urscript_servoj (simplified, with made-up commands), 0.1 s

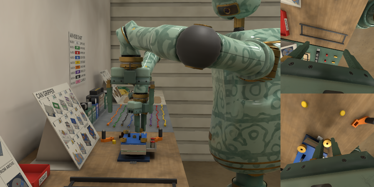R joints 111 29 -124 111 -107 71 -80, 424 -133 80, 1 0 -100, -67 -74 -1, 24. L joints 106 56 -88 116 139 -119 13, 423 254 233, 1 1 -100, -100 -3 -1, 108. Torso joints 352. Base. Camera 324 1140 384, 8 -99 -12, -100 -8 0
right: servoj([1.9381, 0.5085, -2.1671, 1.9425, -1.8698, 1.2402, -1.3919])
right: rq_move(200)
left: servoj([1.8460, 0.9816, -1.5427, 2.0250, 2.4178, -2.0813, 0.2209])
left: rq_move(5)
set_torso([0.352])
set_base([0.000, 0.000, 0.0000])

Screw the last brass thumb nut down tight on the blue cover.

right: servoj([1.9681, 0.4698, -2.1479, 1.9578, -1.8402, 1.2543, -1.5106])
right: rq_move(255)
